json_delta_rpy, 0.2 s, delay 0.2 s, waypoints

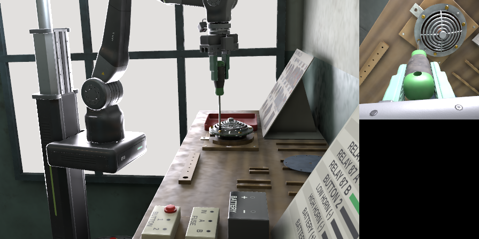R 548 -109 225, 0 0 -100, 54 84 0, 31. Base. Camera 893 -1253 378, -38 90 -23, 93 38 -4

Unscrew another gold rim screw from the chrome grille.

{"arm": {"position": {"x": 2.7, "y": -2.7, "z": 10.2}, "rotation": {"roll": 0.0, "pitch": 0.2, "yaw": -7.9}, "grip": 0.19}, "base": {"forward": 0.1, "left": -0.1, "turn_left": 0.0}}
